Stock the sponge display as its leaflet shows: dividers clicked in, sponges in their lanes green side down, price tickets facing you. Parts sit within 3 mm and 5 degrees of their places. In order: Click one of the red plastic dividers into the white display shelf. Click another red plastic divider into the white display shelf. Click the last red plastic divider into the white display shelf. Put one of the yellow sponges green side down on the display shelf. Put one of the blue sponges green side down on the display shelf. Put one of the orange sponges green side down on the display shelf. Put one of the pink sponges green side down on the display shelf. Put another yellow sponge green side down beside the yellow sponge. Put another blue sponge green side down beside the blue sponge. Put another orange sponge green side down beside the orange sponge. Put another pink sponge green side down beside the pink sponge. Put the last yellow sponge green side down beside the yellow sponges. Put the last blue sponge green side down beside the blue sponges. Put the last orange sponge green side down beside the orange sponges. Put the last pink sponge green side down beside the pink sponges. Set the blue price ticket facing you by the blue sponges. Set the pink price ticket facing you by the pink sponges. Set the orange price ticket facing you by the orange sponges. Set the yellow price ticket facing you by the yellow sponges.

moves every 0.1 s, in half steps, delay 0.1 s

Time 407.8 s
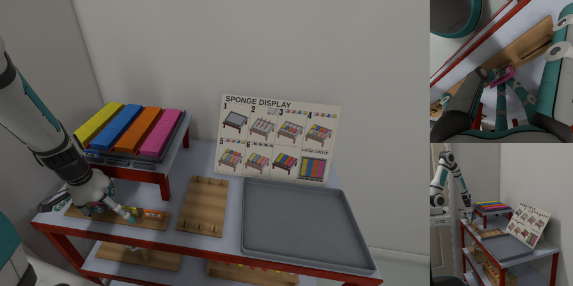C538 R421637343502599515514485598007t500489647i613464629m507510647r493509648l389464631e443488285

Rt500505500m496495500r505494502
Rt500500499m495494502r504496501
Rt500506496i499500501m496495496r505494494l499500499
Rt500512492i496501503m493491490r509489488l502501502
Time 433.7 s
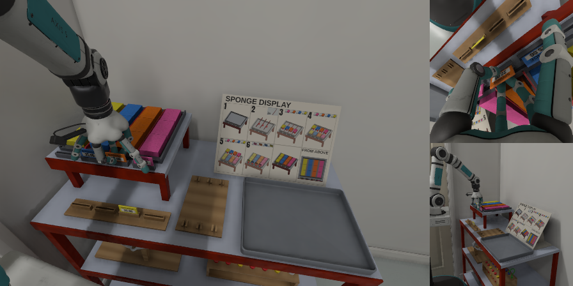C538 R435599357497599511515490598017t500482646i599468640m510512646r491513646l399467639e455481267

Ri510497492l491497493
Ri508497493l494498495
hold
hold
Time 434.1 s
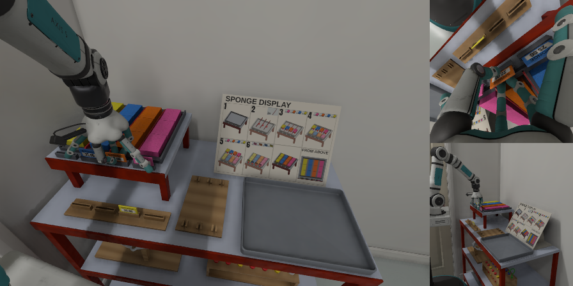C538 R435599357497599511515490598018t500483646i611464630m510514647r490514647l388464630e455481267

R501492497i502500499
R501482497
R502472499
R502464499
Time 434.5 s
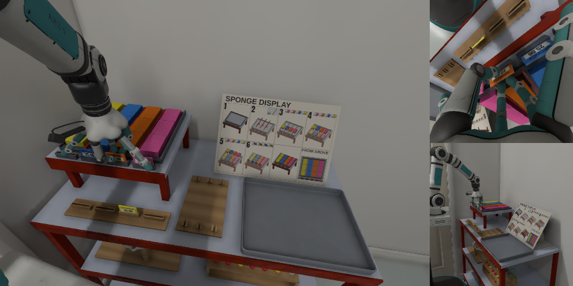C538 R435596357497599511515490598018t500483646i613463629m510514647r490514647l388464630e456481265

R502454496
R504450488
R513472465502500499500
R519500442503500498500
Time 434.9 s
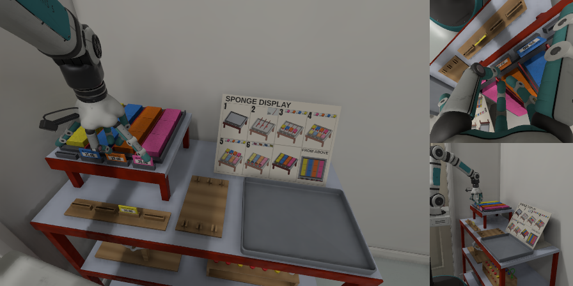C538 R435588356497599511515489598018t500483646i613464629m510514647r490514647l388464629e457480261

R523518434506500498500
R524530436506500498500
R523544448504500499500
R517556464
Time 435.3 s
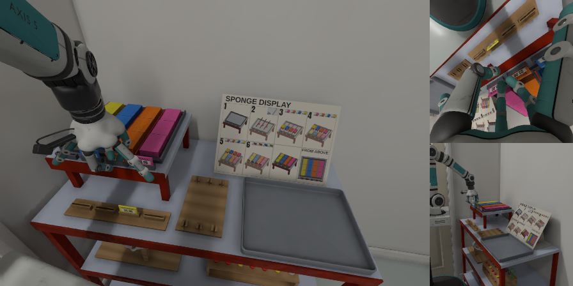C538 R440595341498599516515485598018t500483646i613464629m510514647r490514647l388464629e460480247

R514566481
R510570491
R509572496501500502500
R511568498
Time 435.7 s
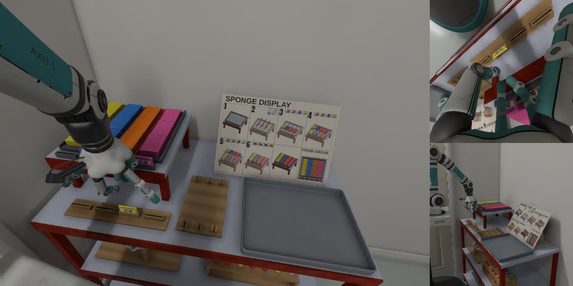C538 R442608339498599516515485598018t500483646i613464629m510514647r490514647l388464629e459480252

R509564499
R506560498
R504554502
R502548503
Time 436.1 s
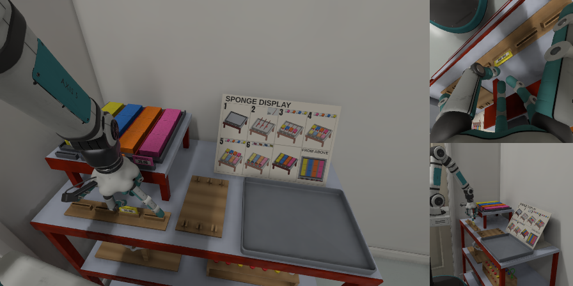C538 R444622339497599516515485598018t500483646i613464629m510514647r490514647l388464629e457481264

R502542503
R502538503
R501532502
R502528499
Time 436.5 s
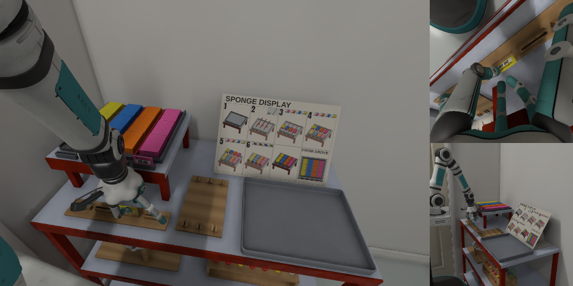C538 R444631340497599516515484598018t500483646i613464629m510514647r490514647l388464629e455483275

R502522499
R502518499
R502512499
R503508498
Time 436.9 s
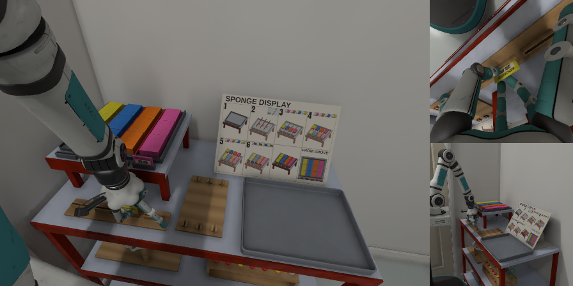C538 R444636340497599516515484598018t500483646i613464629m510514647r490514647l388464629e454485281

hold
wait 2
R501500497t500503500m498497500r502497500
Rt500504500m497496500r503496500
Rt500504500r503496500
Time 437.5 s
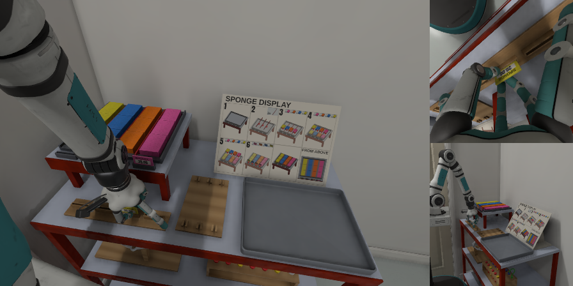C538 R444637340497599516515484598015t500484646i613464629m510513647r491513647l388464629e454485282

Rt500504500m497496500r503495500
Rt500504501m497496500r503495500
Rt500504501m497496500r504495500
Rt500505500m496495501r505494502
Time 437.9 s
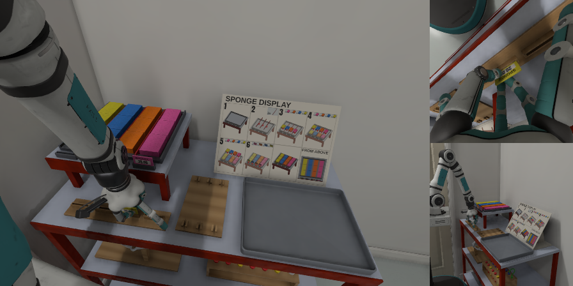C538 R444637340497599516515484598005t500489647i613464629m507509647r493508648l388464629e454485282

Rt500501499m495494501r504496501
R502500499t500506496i499500501m495495495r505494494l501500501
Rt500512492i496501504m492491490r509489488l506502505
Rt500517489i493502506m490489487r511487485
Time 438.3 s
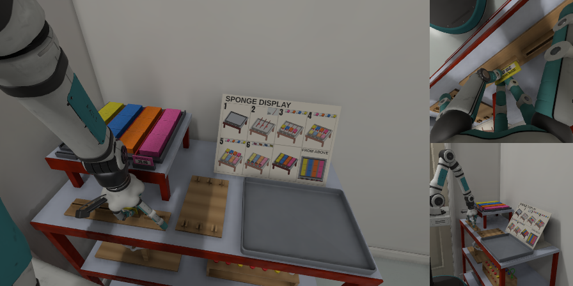C538 R444637340497599516515484598001t500490647i613464629m506506649r494506651l388464630e454486282

Rt500515491i493502506m490489490r510488488l506502505
Rt500513492i494502505l506502505
Rt500512493i494502505l506502505
Ri494502505m491487490r510486489l506502504
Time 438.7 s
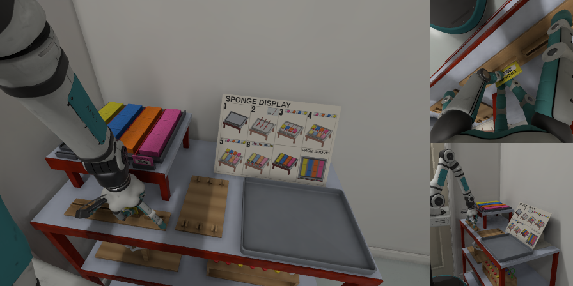C538 R444637340497599516515484598001t500493645i605466636m506508647r494508648l395466636e454486282

Ri495502504l506502504
Ri497501502l507502504
Rl507502504
Rl507502504
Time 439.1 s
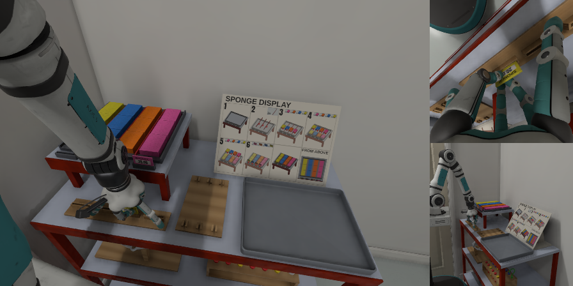C538 R444637340497599516515484598001t500493645i600468640m506507647r494507648l402468640e454486282

Rl506502503
hold
R502496499
R502494499
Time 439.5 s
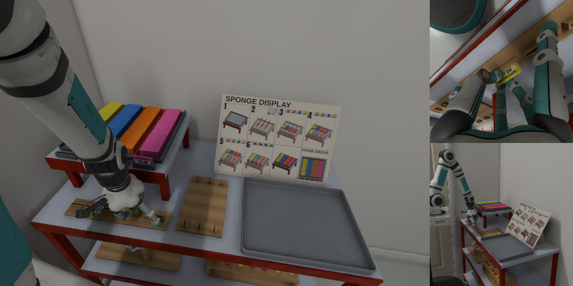C538 R444637340497599516515484598001t500493645i597469642m506507647r494507648l409471644e454486282

R501490497
R501488497
R501484497t500512492m490487490r510487490l501500501
R502482499
